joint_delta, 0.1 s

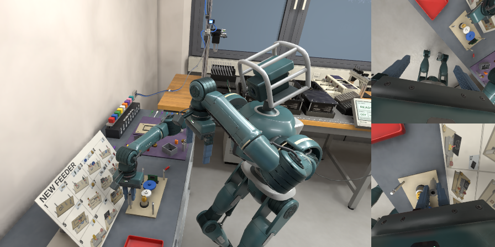R joints 82 5 -78 46 -104 93 -18, 603 -64 80, 0 0 -100, 84 -54 0, 19. L joints 117 27 -76 89 -64 115 -109, 403 105 381, 0 0 -100, 0 -100 0, 110. Torso joints 363. Base. Camera 721 656 824, -39 -79 -48, -91 41 5

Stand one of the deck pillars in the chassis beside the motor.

R496499498495498494497481 B500500500
